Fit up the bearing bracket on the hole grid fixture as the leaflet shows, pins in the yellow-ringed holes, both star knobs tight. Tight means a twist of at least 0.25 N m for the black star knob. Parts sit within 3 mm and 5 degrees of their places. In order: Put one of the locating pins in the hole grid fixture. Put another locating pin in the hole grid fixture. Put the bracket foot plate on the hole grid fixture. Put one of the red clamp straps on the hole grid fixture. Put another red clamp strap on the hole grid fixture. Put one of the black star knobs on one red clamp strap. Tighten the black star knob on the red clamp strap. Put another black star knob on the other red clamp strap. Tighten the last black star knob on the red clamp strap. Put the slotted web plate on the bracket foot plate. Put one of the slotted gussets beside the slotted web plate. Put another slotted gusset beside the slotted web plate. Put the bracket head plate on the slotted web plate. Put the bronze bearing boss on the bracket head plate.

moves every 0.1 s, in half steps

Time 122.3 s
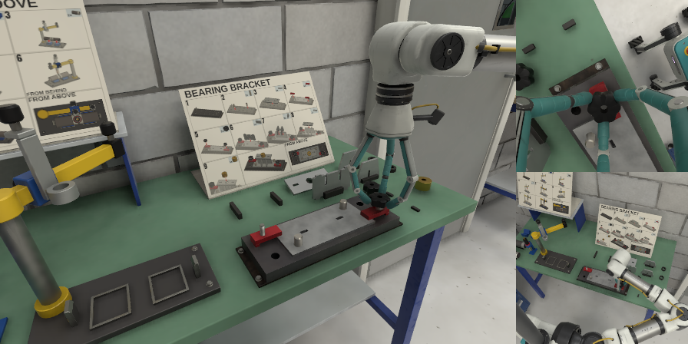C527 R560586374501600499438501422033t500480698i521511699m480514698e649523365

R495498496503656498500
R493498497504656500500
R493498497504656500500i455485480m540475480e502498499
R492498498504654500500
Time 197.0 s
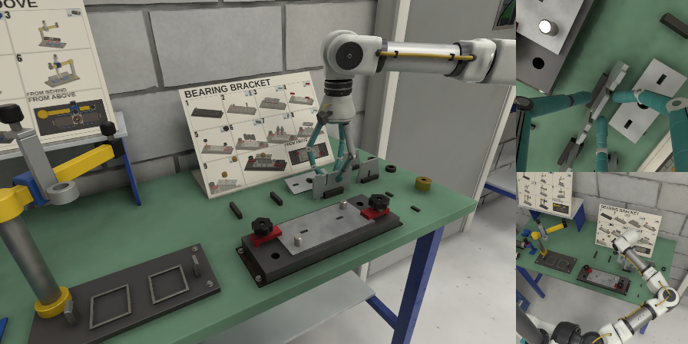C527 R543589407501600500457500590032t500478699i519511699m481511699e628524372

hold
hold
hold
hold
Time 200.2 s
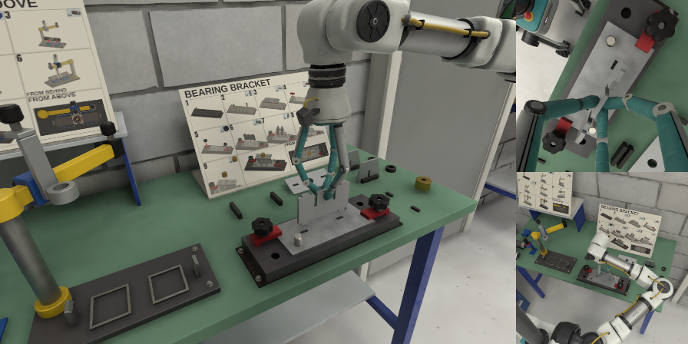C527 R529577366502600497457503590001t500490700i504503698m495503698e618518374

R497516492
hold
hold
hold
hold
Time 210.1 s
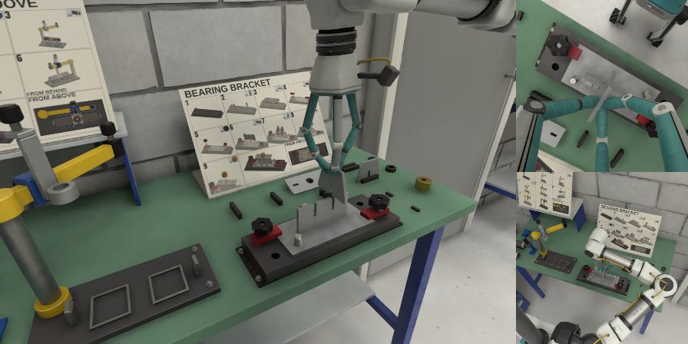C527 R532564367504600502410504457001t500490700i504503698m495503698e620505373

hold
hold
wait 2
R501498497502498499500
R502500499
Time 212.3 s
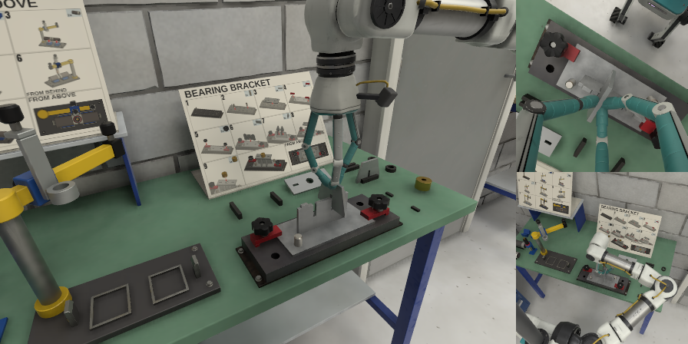C527 R533572367503600502410504456001t500490700i504503698m495503698e621509373

R499512498
R499512498
R499512498
R498512497
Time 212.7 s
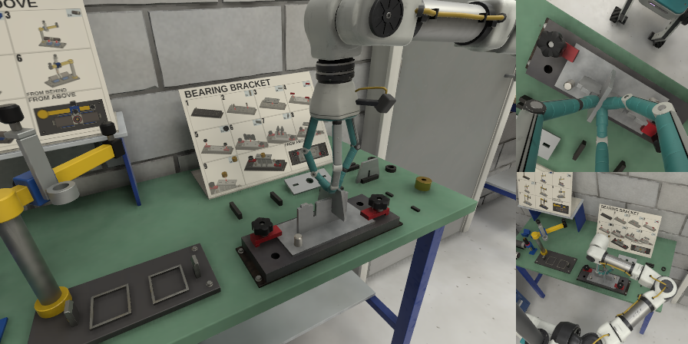C527 R533575367504600502410504456001t500490700i504503698m495503698e621511373

R500512496
R500512496
R500514496
R499512498
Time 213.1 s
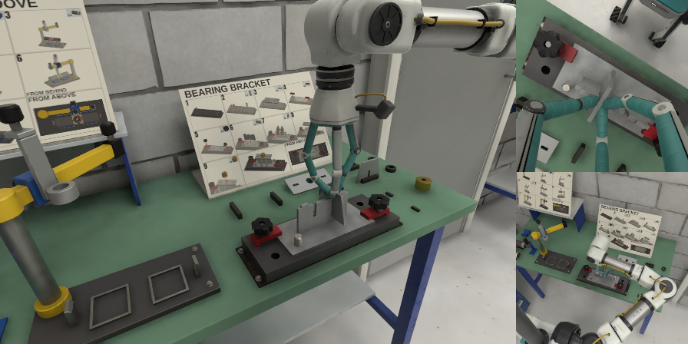C527 R533577367503600502410504456001t500490700i504503698m495503698e621512373

R499508498
R499496498t500512496i495496497m506496497
Rt500518494i491494495m510494495
Rt500519493i488491493m514491493
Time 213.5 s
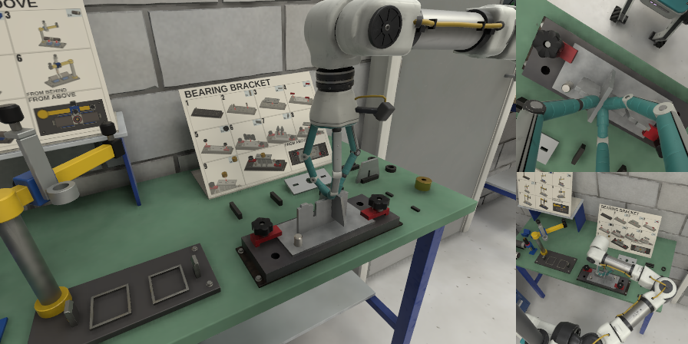C527 R533577367504600502410504456002t500491700i504504698m495504698e621512373

Rt500521491i485487491m516488491
Ri485485491m515486491
Ri486484491m515485491
R498498497t500517493i488488493m512488493
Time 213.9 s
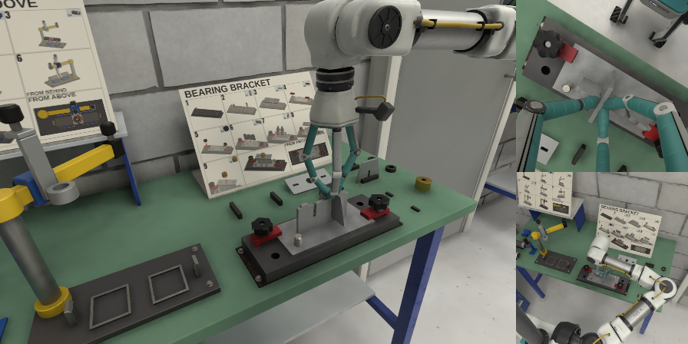C527 R533577368504600502410504456001t500491700i504504697m496504698e621512373

Rt500507498i496495498m504495498
Rt500501500i500501500m500501500
Rt500499500i501501500m499501500
R498496497t500499500i502501500m499501500
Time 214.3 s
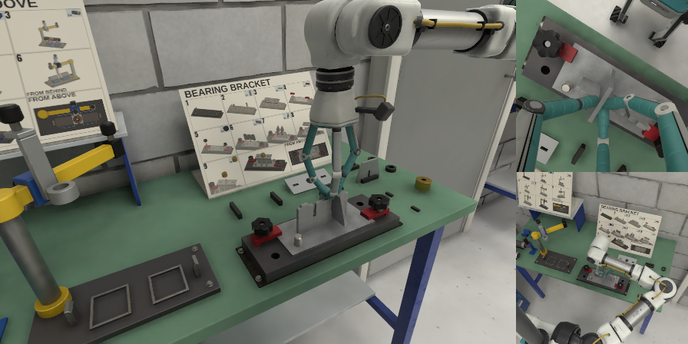C527 R533577367503600502410504456005t500489700i505506698m494505698e621512373

R502480499500508500500t500498500i502501500m498501500
R507460507500518500500t500495499i504502500m496502500
R524452530501536502500t500490500i510505501m489505501
R543458556501554502500t500491500i510505501m489505501
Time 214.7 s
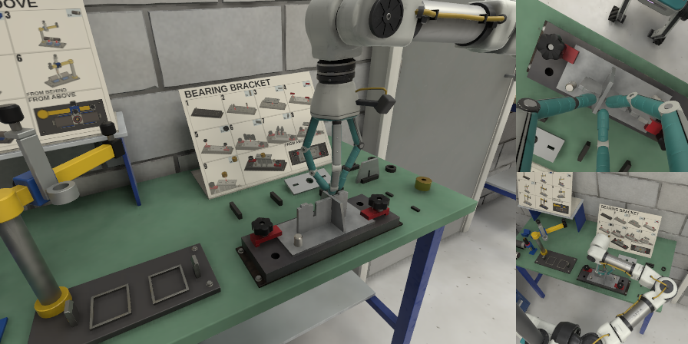C527 R533573369503600502407504463017t500483700i511508698m489508698e622510373

R561476584501572502500i508503501
R575492602501582502500
R582504614502590503500m499500500e573506484
R584512617502592503500e572508482
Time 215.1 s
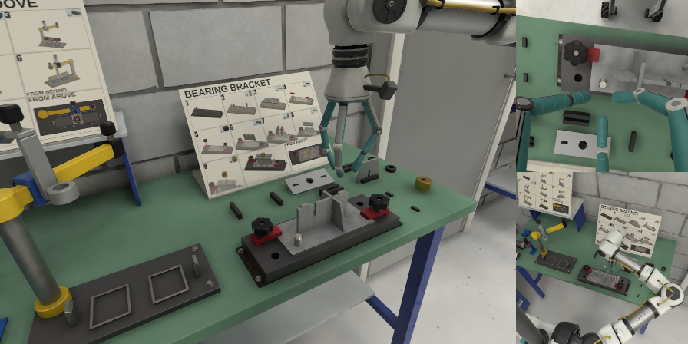C527 R543571383503600501400503501031t500477700i519511699m481511699e632510371

R586516619502594503500e565508482
R586516619502594503500
R587516618501594502500
R587518618501592502500
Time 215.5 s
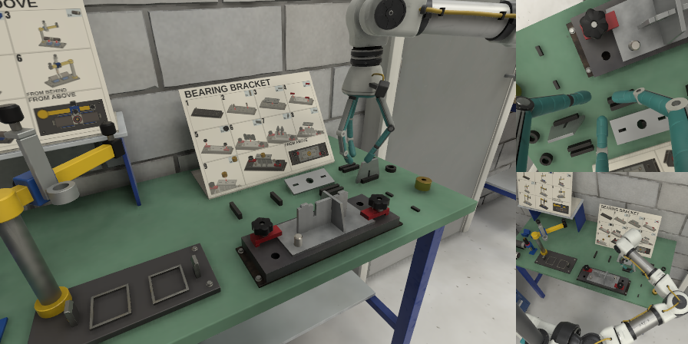C527 R556574401501600500413501549031t500477700i519511699m481511699e641511369

R582518614503588501500
R575520606503584501500
R563524588503572501500
R550530570503556501500
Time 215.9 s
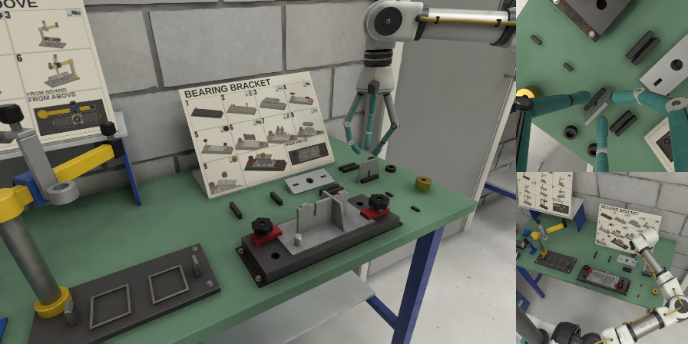C527 R568577418501600500443501582031t500477700i519511699m481511699e644513367

R533526543501536502500e504508500
hold
hold
R500498500502504499500
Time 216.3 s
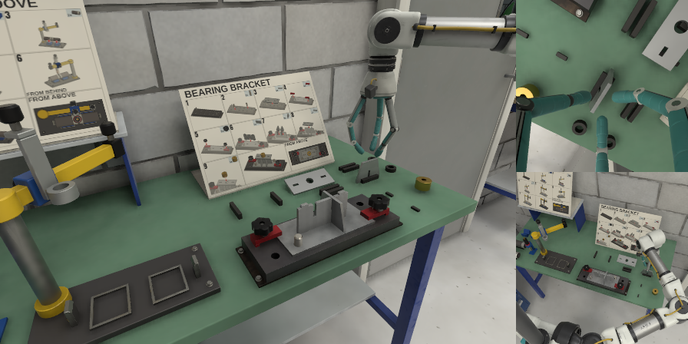C527 R572581424500600500456500590031t500477700i519511699m481511699e645514367

hold
hold
hold
R501508497
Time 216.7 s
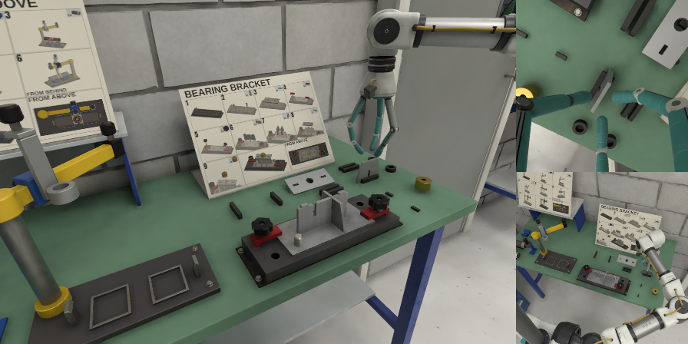C527 R572581424501600500457500590031t500477700i519511699m481511699e645514367

R502520499
R500532500
R500536500501500502500
R499532498
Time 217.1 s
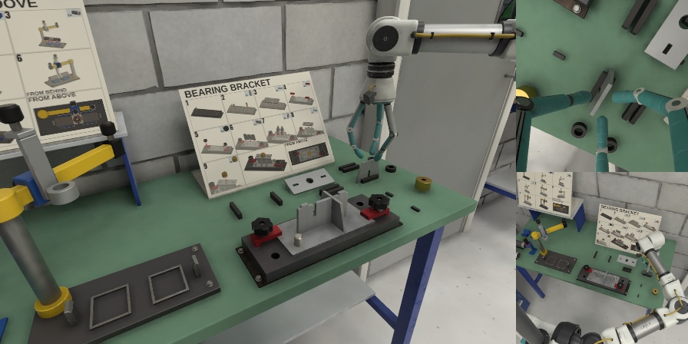C527 R572585424501600500457500590031t500477700i519511699m481511699e645516367

R501526497
R501516497
hold
hold
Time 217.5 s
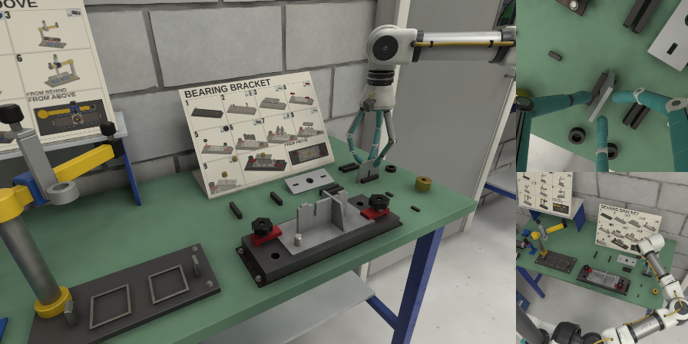C527 R573589424500600500457500590031t500477700i519511699m481511699e646517367

hold
hold
Rt500512499i487492498m513492498
hold
Rt500512499i487492498m513492498
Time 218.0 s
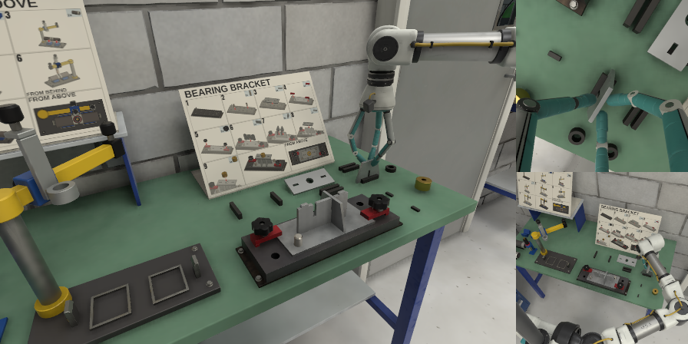C527 R573589424500600500457500590009t500487699i509505698m491505698e646517367

Rt500513498i491495498m509495498
Rt500513498i487492496m513492496
Rt500514497i487490495m513490495
Rt500517495i486487494m514487494
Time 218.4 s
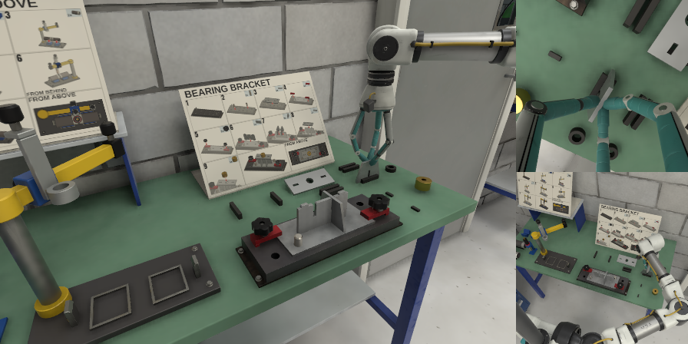C527 R573588424500600500457500590002t500491701i504504699m495504699e646517367

Rt500520492i485485491m515485491
Rt500521491i486484491m514484491
Ri486483491m514483491
hold
hold
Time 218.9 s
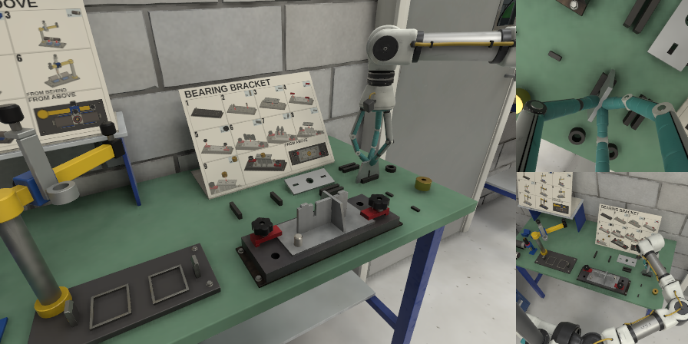C527 R573589424500600500457500590001t500490700i504503698m496503698e646517367

R498476497500496500500
R496452493500490500500
R485424481500474500500
R471406462502458499500e492464503
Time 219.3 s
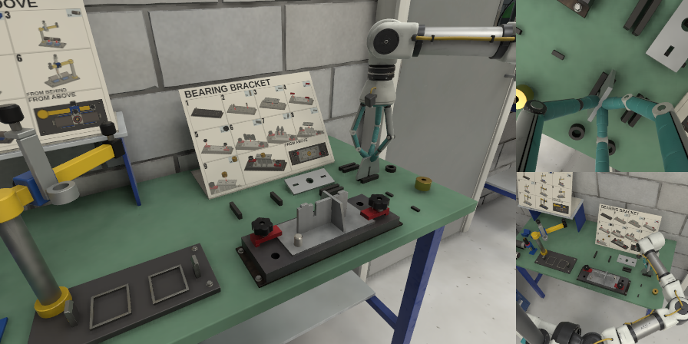C527 R572584424500600500453500588001t500490700i504503698m496503698e646516367

R450408433501442497500e488466503
R431416411501432497500e480466506
R418432394499426498500e472474508
R413444387499424498500e466474510
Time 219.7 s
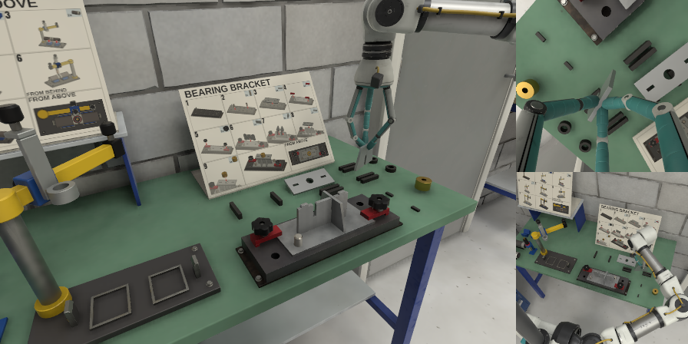C527 R563571413501600501427500569001t500490700i504503698m496503698e643511368

R409452385499424498500e458482513
R408456383498424497500e448482515
R408456383498424497500e439480516
R407456384499424498500e433476514
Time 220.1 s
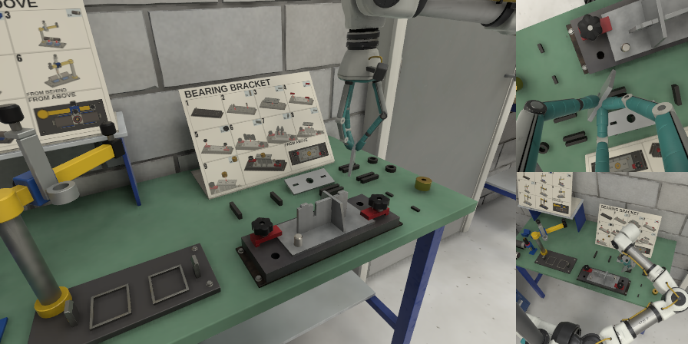C527 R550565396501600501406501535001t500490700i504503698m496503698e636507370

R407456381499424498500
R406456380499424498500
R406460380498424497500
R408468383498426497500e416468506
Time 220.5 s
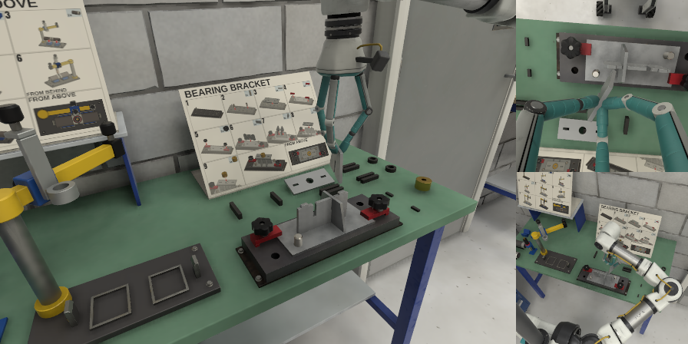C527 R536559378502600502400502495001t500490700i504503698m496503698e624503372

R418490394498430497500e423466502
R430510409499440498500e433476500
R452530436499456498500e456500502
R473540462498472501500e481514503
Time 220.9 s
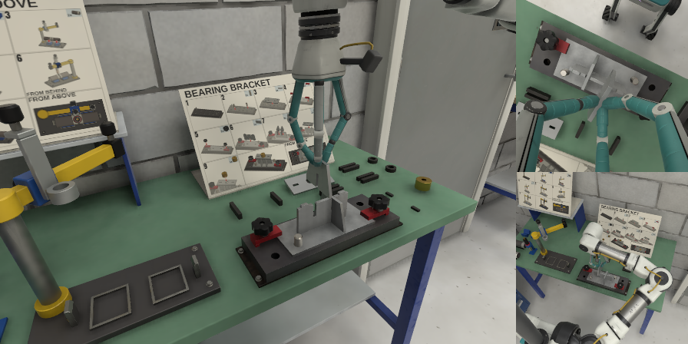C527 R524559364503600502407504463001t500490700i504503698m496503698e612499372

R489534483498484501500
hold
hold
hold
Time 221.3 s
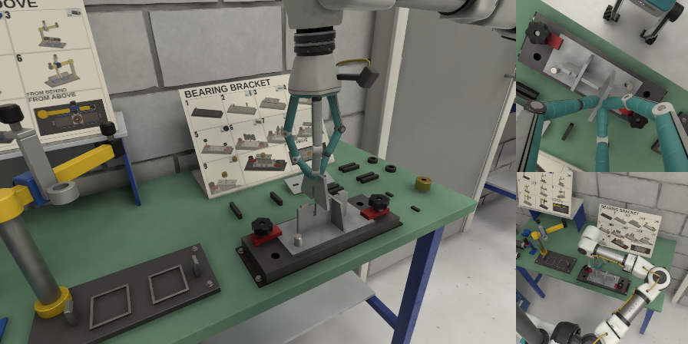C527 R523563362503600502410503456001t500490700i504503698m496503698e611501373

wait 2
R499498498502502499500
R499500498
R499504498
R499506498
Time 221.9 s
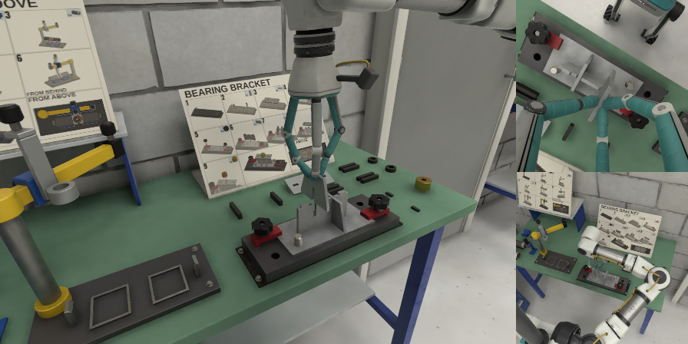C527 R523564362503600502410504457001t500490700i504503698m496503698e611501373

R499508498
R499510498
R500512496
R500512496
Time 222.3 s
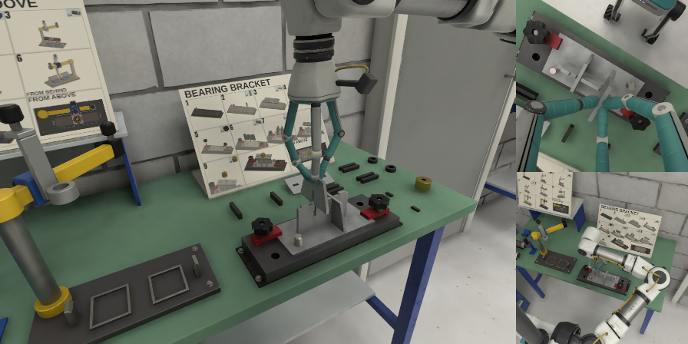C527 R523566363503600502410504457001t500490700i504503698m496503698e611502373

R500512496
R498512497
R498512497
R499512498
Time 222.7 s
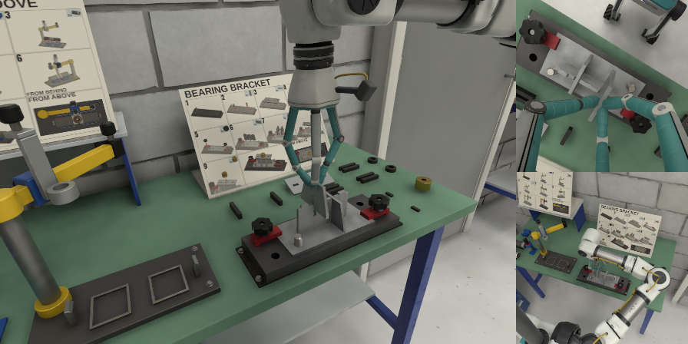C527 R523568362503600502410504457001t500490700i504503698m496503698e611503373

R501512497502500499500
R501512497
R500512496
R500512496
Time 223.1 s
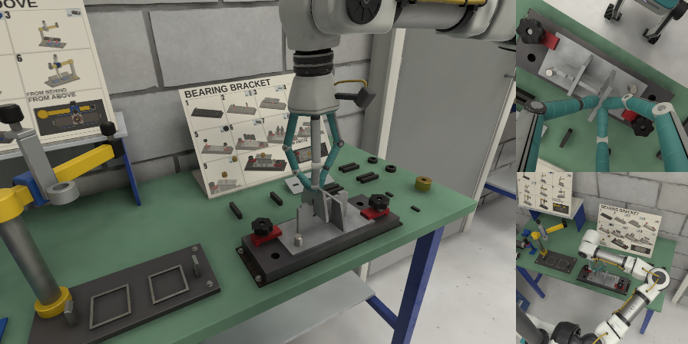C527 R523570363504600503410504457001t500490700i504503698m496503698e611505373

R500512496
R501512497
R499512498
R499512498
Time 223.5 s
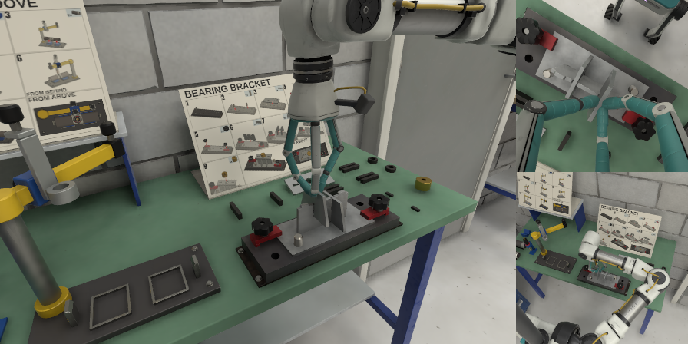C527 R523573362504600502410504457001t500490700i504503698m496503698e611506373

R498512497
R498512497
R498512497
R499512498
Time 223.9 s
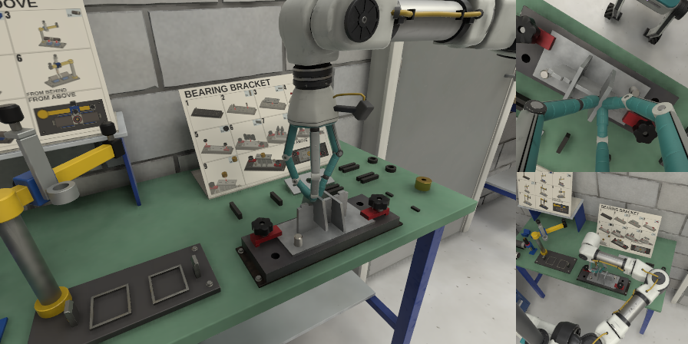C527 R523575362504600502410504457001t500490700i504503698m496503698e611507374

R499512498
R499512498
R501512497
R501510497
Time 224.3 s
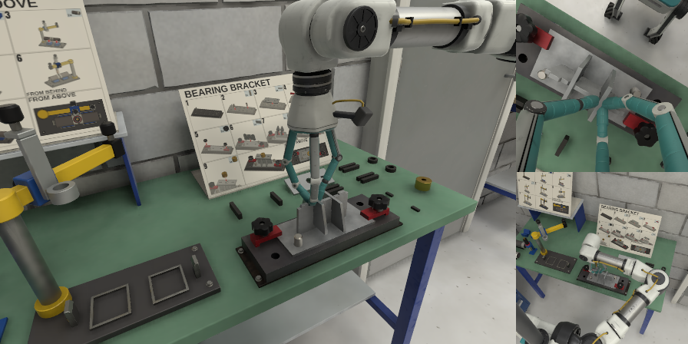C527 R523577363504600503410504457001t500490700i504503698m496503698e611508374

R501496497t500511496i495496497m506496497
Rt500518494i491493495m509493495
Rt500520492i489490493m512490493
R498496497t500521492i486486492m514486492
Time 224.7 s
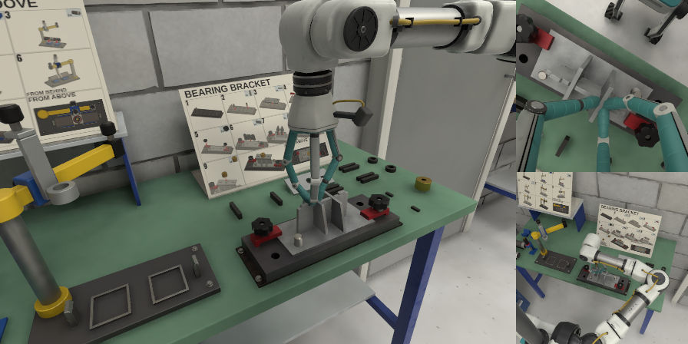C527 R523577363504600503410505457002t500491700i504505698m496505698e611509374

Ri486484491m514484491
Ri487483491m513483491
hold
Rt500506498i497497499m503497499
R500498496t500502500i499499500m501499500
Rt500500499i500501500m500501500
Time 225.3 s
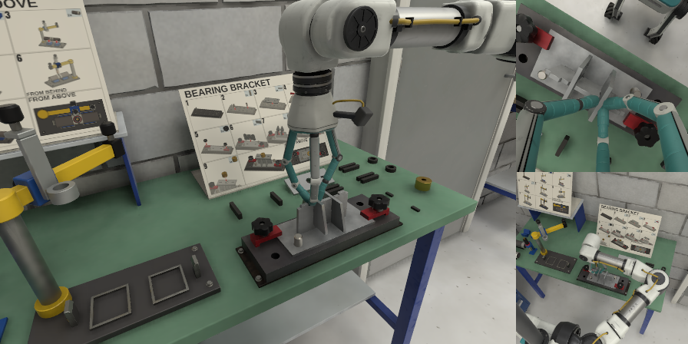C527 R523577363504600503410504457003t500490700i505505698m495505698e611509374

Rt500500499i501500499m499500499
Rt500499499i501500499m499500499
Rt500496500i504502500m496502500
Rt500496500i505502501m495502501
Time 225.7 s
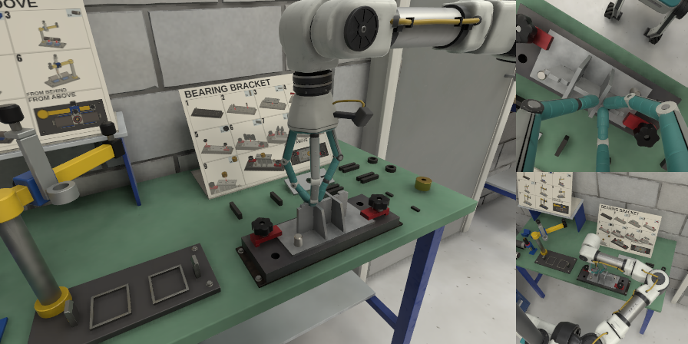C527 R523577362504600503410504457008t500488700i507506698m493506698e611509374

hold
Ri503501501m497501501
hold
R499494498500502500500
R501478502500508500500
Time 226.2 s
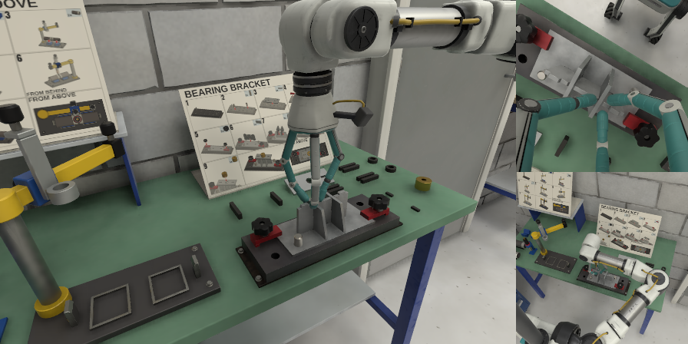C527 R523577362504600502410504457016t500485700i512507699m488507699e611509374

R501460509503518501500
R505460537505538504500
R507470567510558508500
R511492595511574510500
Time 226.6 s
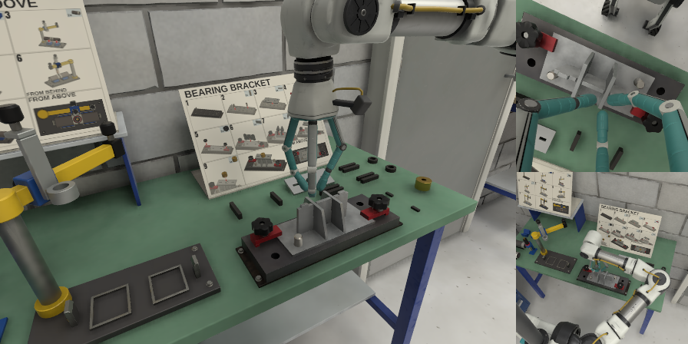C527 R523573365503600503406504467016t500485700i512507699m488508699e612506373

R515508612513584513500
R516522618511590514500e539514498
R517528622511592517500
R518530624509592518500
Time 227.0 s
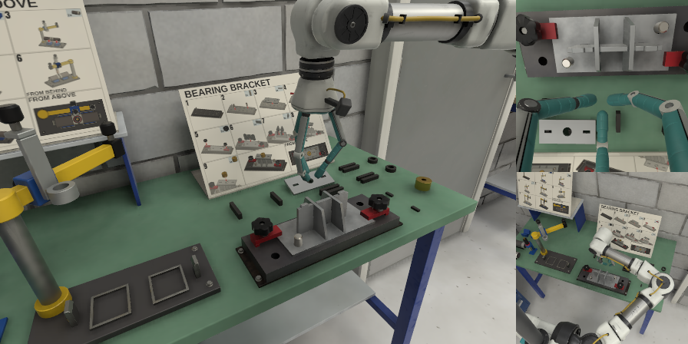C527 R525575385499600509401497517016t500485700i512507699m488508699e618508373

R519534623510592520500
R519534623510592520500
R520534620510590522500
R517536615508588523500
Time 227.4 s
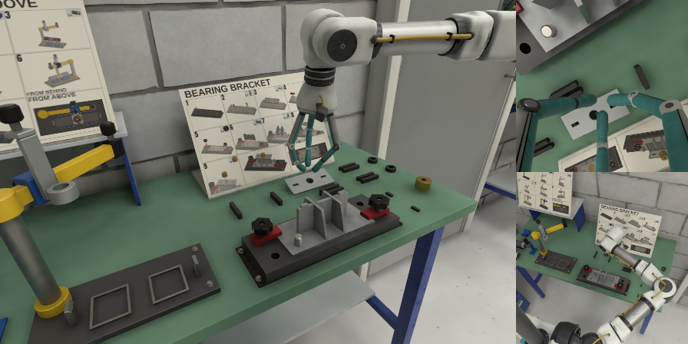C527 R528580404495599515421487560016t500485700i512507699m488508699e621512373

R514538607507582522500e512530500
R511542588506570520500e507528500
R507540567505556516500
R504530540502536511500
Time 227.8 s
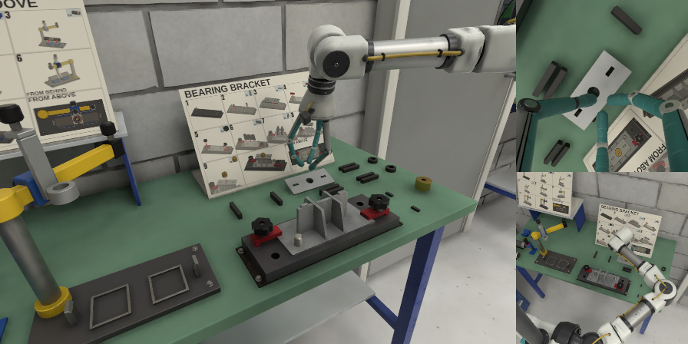C527 R530586420491598520452478585016t500485700i512507699m488508699e623517373

R503516519
hold
R500500500
hold
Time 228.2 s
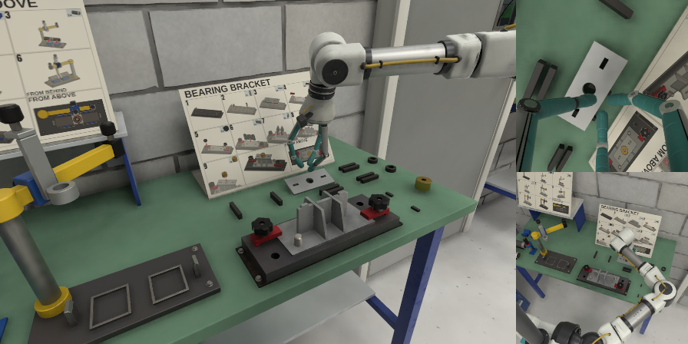C527 R530589423491597521460477589016t500485700i512507699m488508699e623518373

hold
R500510496503500501500t500502500i499499500m501499500
R500524496506500501500t500508498i491494497m509494497
R501534494t500502499i498499499m502498499
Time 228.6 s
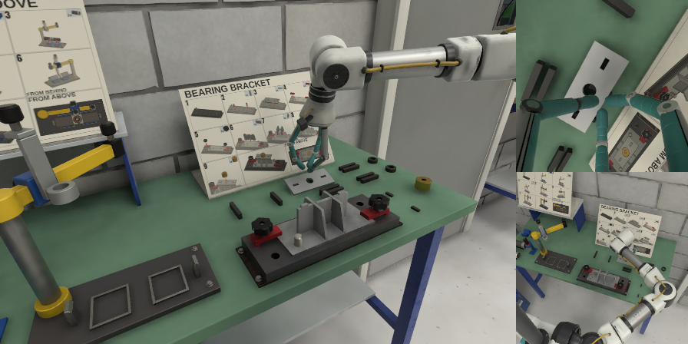C527 R530590423490597522460476589009t500489699i509506698m491506698e623519373

R500536496t500508498i491495497m509494497
R501524497t500497501i504502502m496502502
hold
Rm495503502
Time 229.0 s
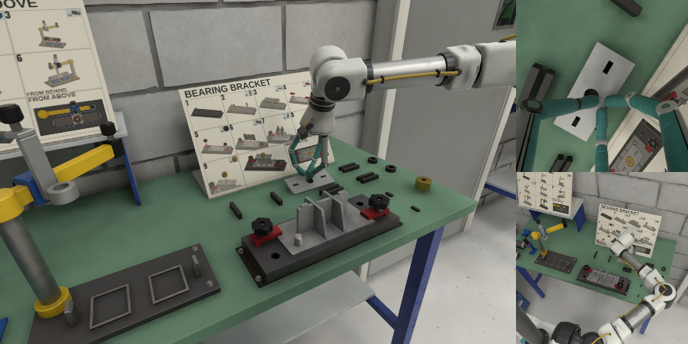C527 R530595422490597523460475588010t500488699i509505699m491505699e624521373

hold
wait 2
R500502496
R500506496
R500508496m499501500
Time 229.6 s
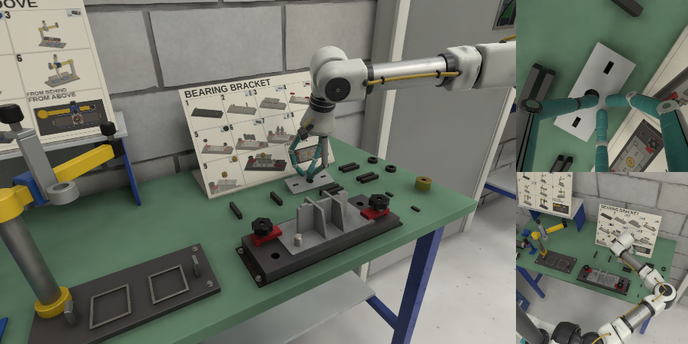C527 R530595422490597523461475588011t500488699i510506699m490506699e624522373

R501508497
R499508498
R499508498
R499506498
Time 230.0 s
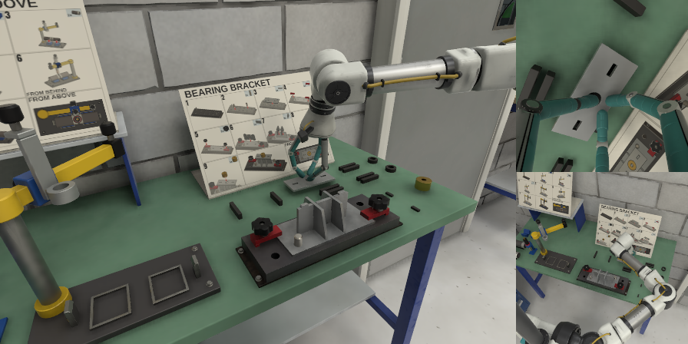C527 R530596422490597524461474588012t500488699i510506699m489507699e624522373

R501498497i501500501
hold
Ri502500501m500499501
hold
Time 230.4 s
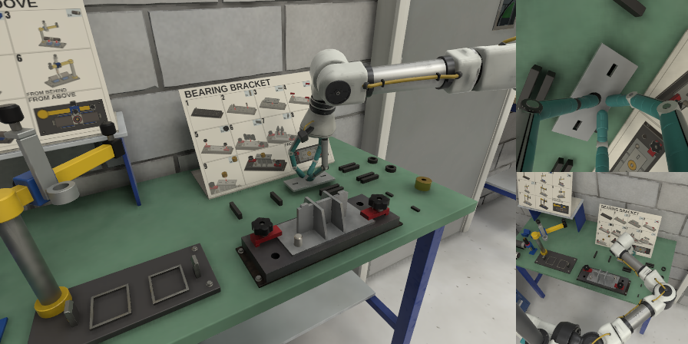C527 R530596422490597523461474588012t500488699i510506699m490507700e624522373

R499498498
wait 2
R499498498504500502500
R498500501507500503500
R499500503510500505500m499499500
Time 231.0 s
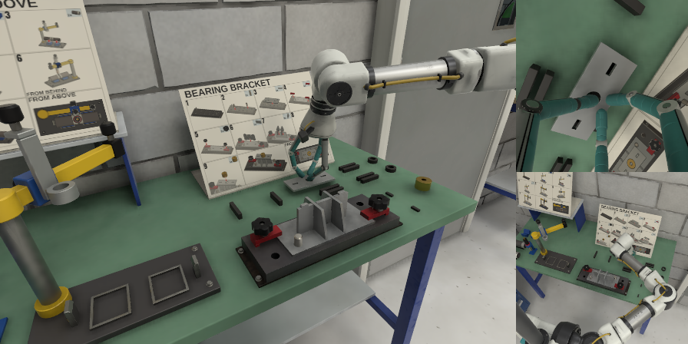C527 R530596423489596525461472588011t500488699i511506700m490505699e625523373

R499500506510500505500
R498500511
R497500514m498501501
R496500517
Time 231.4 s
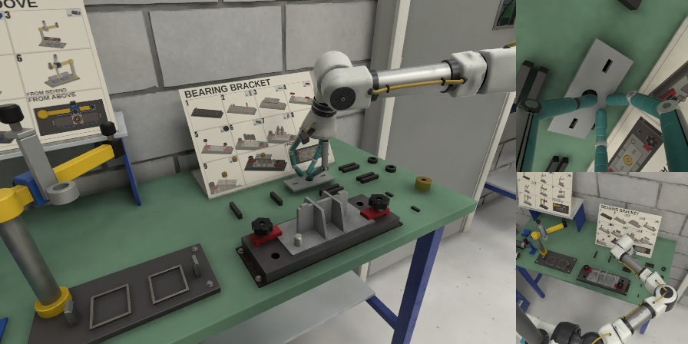C527 R530596425487595529461468587013t500487699i511506700m489505699e626523372

R496500517m499502501
R496500517t500501500i499500500
R497500514
R498500511
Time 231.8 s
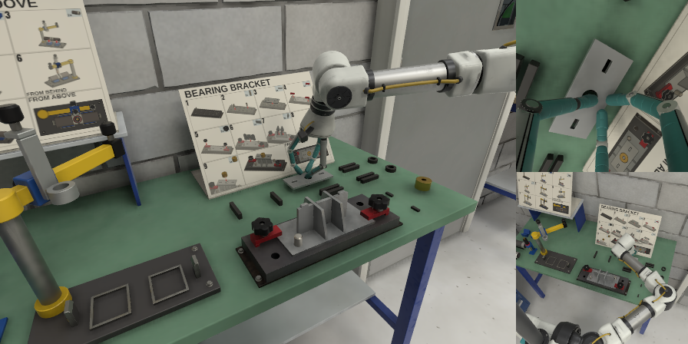C527 R530596427487595529461468587012t500487699i511506700m489506700e625524373

R497498507
R498496501
R498492497499500498500m499500500
R498484497493500497500
